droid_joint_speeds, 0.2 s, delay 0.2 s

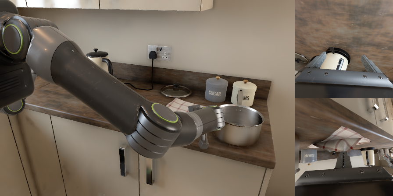R joints -11 64 77 134 -50 -88, 461 -529 66, 69 54 -48, -62 79 0, 2. L joints 24 -11 115 -1 -111 4, 535 108 118, 43 -20 -88, 9 98 -18, 110. Torso joints 818. Camera -306 -691 500, 84 35 -41, 39 -92 0

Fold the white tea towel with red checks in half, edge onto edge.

[0.07, -0.15, -0.31, -0.02, -0.18, -0.24, 1.00, 0.00, 0.00, 0.00, 0.00, 0.00, 0.00, 0.00, 0.000]
